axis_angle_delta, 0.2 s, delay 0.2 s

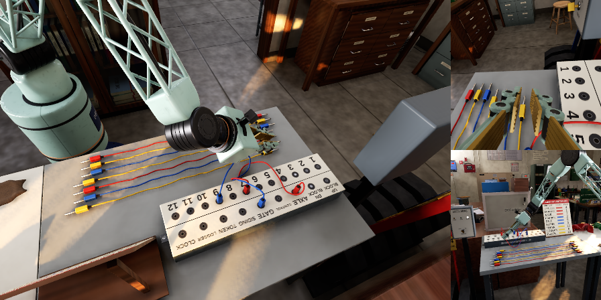R 702 -599 119, 77 18 -62, 2 -96 -26, 19. Base. Camera 361 -997 700, 27 56 -79, 93 -38 5

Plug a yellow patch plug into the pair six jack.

position: 0.4 1.8 -3.3; rotation: -0.83 -0.55 -0.13 15.4
base: 0.0 0.0 0.0
